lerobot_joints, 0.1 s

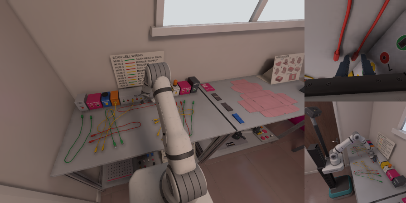R joints -3 51 94 -65 30 125, 717 -63 20, 35 -44 -83, 88 45 14, 28. Torso joints 572. Base. Camera 4 132 727, 70 -16 -70, -22 -97 0
{"j1.pos": -3.4, "j2.pos": 50.9, "j3.pos": 93.7, "j4.pos": -65.0, "j5.pos": 30.2, "j6.pos": 125.3, "grip.pos": 25, "t1.pos": 571.8, "forward.pos": 0.0, "left.pos": 0.0, "turn_left.pos": 0.0}

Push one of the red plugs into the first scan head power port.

{"j1.pos": -3.4, "j2.pos": 51.0, "j3.pos": 93.6, "j4.pos": -65.0, "j5.pos": 30.2, "j6.pos": 125.2, "grip.pos": 25, "t1.pos": 571.7, "forward.pos": 0.0, "left.pos": 0.0, "turn_left.pos": 0.0}
